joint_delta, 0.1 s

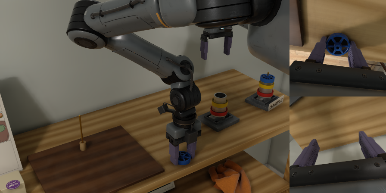R joints 36 -5 -2 68 -11 -105 16, 618 -170 990, 0 0 -100, 0 100 0, 94. L joints 71 31 -124 112 -53 -30 -8, 285 157 834, 0 0 -100, 12 -99 0, 51. Torso joints 706. Base. Camera -509 631 1549, 80 -35 -48, -41 -91 -1

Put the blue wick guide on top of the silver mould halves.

L516507508525478503520493 B500500500
